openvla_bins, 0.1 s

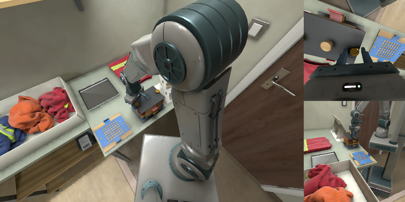R -88 18 664, 1 54 84, -51 73 -46, 43. Base. Head 6 57. Camera 702, 0 -54 -84

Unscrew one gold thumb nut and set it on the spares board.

128 128 128 128 128 128 83 128 128 128 128 128
